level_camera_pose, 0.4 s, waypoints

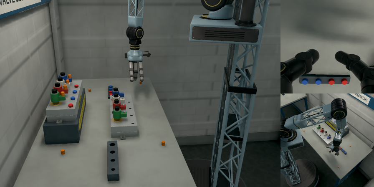R -29 570 1629, 0 100 -4, 11 -4 -99, 29, tips 0 -27 176, 30 124 157, 0 25 178, -30 124 157. Base. Camera 684, 0 39 92, 100 -1 0
R493642657500600496511496401029t500500500i500500500m500500500r500500500 B500500500

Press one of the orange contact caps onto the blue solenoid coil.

R499652694501600498533498406029i500499501
